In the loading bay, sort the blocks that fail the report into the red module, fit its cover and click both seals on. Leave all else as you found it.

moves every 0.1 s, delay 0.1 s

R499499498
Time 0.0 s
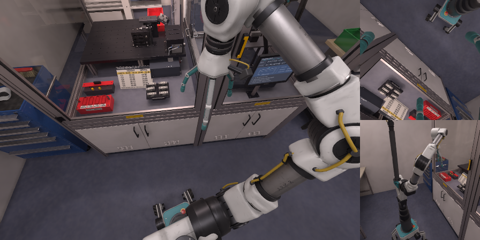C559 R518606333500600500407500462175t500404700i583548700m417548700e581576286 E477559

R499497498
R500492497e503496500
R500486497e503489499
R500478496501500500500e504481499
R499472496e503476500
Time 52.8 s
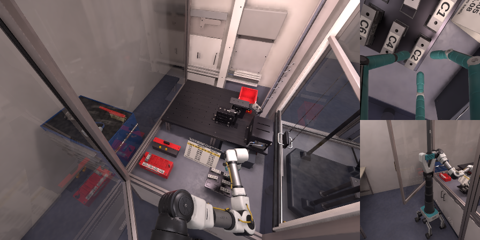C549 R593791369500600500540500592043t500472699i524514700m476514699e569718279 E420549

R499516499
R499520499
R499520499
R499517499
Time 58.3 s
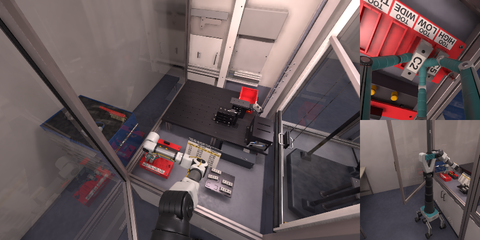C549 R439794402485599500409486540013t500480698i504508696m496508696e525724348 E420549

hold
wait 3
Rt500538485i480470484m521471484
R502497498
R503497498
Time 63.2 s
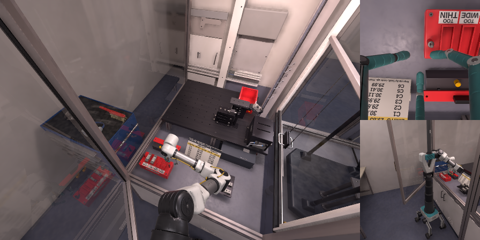C549 R490782387500600501446499584043t500472699i524514700m476514699e558720321 E420549

R583500474499527499500e527501434
R583501475500528500500e519502435
R582501474500528499500e515501437
R582501474500528499500
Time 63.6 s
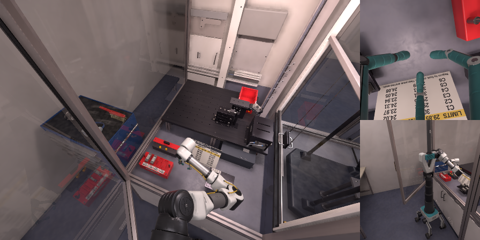C549 R517783380500600500475500597043t500472699i524514700m476514699e566721298 E420549

R582500474500527499500
R581501475500527499500
R578503476500526499500
R571507478500524499500
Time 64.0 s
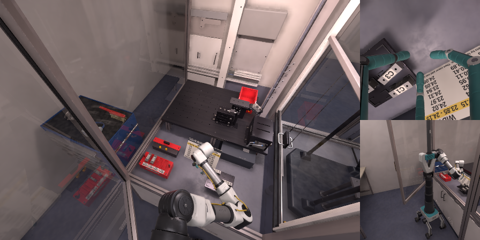C549 R543783372500600500505500600043t500472699i524514700m476514699e569718281 E420549

R553513483500518499500
R533517489500512500500
R515514494
hold
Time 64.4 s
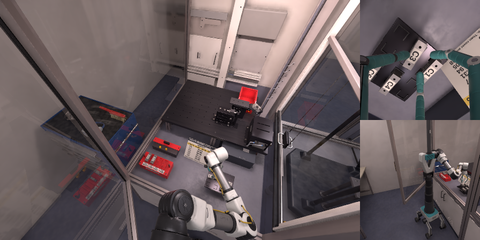C549 R560787367500600500524500597043t500472699i524514700m476514699e569718275 E420549

hold
hold
hold
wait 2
R498498500
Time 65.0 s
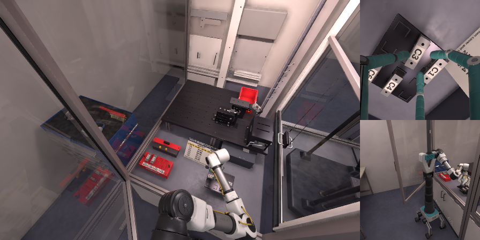C549 R561789367500600500526500596043t500472699i524514700m476514699e568718274 E420549

R497499500
hold
R497499500
hold
hold
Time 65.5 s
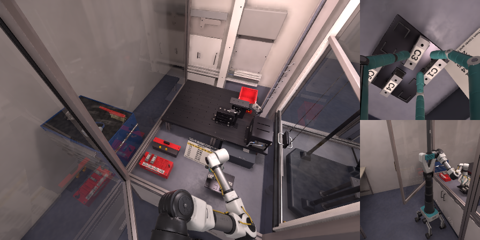C549 R561789367500600500526500596043t500472699i524514700m476514699e568718274 E420549

hold
R499504499
R499510498
R499517498
R499521498
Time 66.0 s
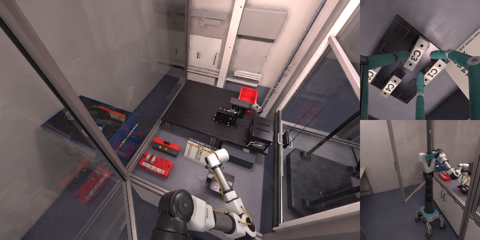C549 R561790367500600500526500596043t500472699i524514700m476514699e568719274 E420549

R500521499
R500518499
R499512499
hold
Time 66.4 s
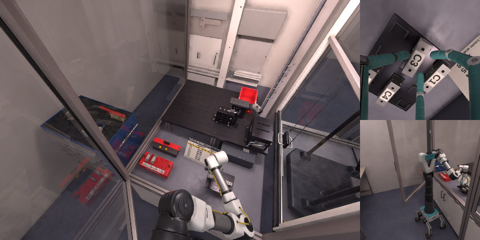C549 R561797367500600500526500596043t500472699i524514700m476514699e566721274 E420549

hold
hold
hold
Rt500505500i495497500m505497500
Rt500511500i490494500m509494500
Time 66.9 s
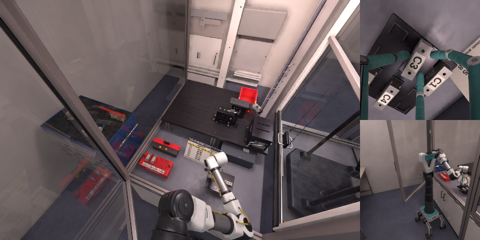C549 R561799366500600500526500596042t500472699i524514700m476514699e566721274 E420549

Rt500507500i495497500m505497500
Rt500508497i490494496m510494496
Rt500522491i473484487m527484487
Rt500536484i458475476m541475476
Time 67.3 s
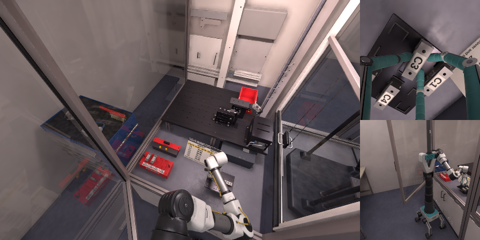C549 R561799366500600500526500596024t500479699i513510698m486510698e566721274 E420549

Rt500538483i464474477m536475477
Ri472473480m529474480
Rt500539483i467472477m535472477
Rt500538484
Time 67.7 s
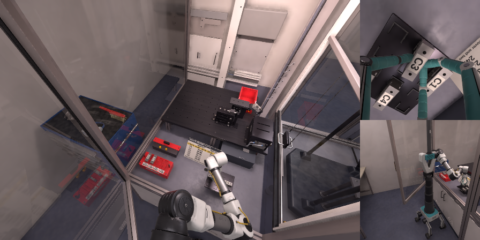C549 R561799366500600500526500596014t500481697i503511695m495510695e566721274 E420549

hold
Rm534472477
hold
hold
R499497499
R499496499
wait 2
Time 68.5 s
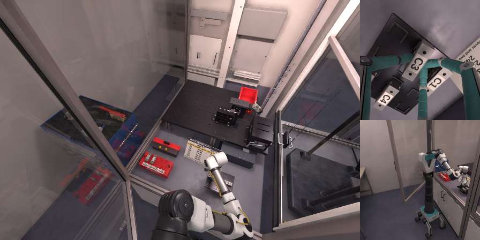C549 R561799366500600500526500597014t500482697i503511695m496510695e566721274 E420549

hold
R499488499
R499477499
R494460500500498500500
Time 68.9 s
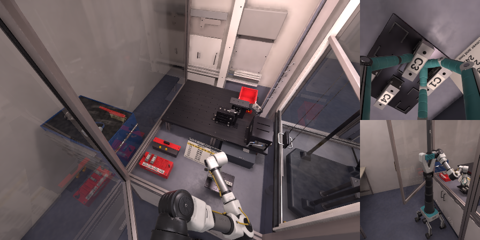C549 R561797366500600500526500597014t500482697i503511695m496510695e566721273 E420549

R486449502500495500500
R466452509501488501500
R446463514501480501500
R429480519502474502500
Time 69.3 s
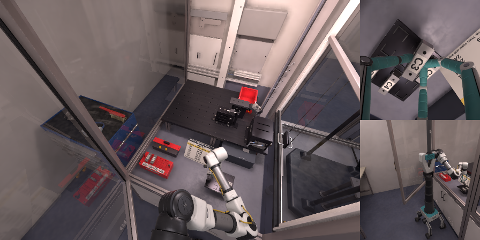C549 R555784368500600501519499598014t500482697i503511695m496510695e569717275 E420549

R421490521502471502500
R419496522502470503500
R418497521502470503500
R418498521502470503500
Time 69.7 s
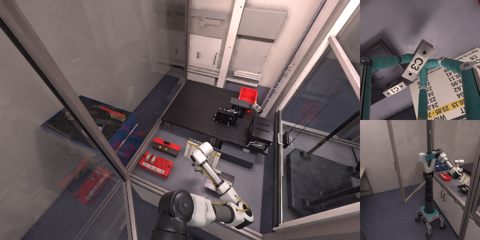C549 R527781376496600502483497598014t500482697i503511695m496510695e568719291 E420549

R417498521502470503500
R417497522502470503500
R418497522503469503500
R418497522503469504500
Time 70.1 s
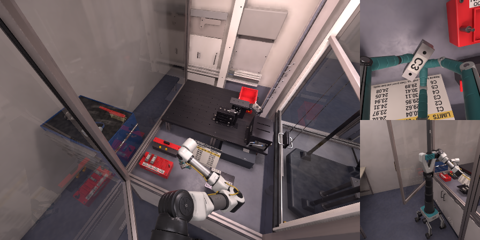C549 R504781383493600503455495589014t500482697i503511695m496510695e565721305 E420549

R418498522503469504500
R417497522502470504500
R418498522502470503500
R421501522503471503500
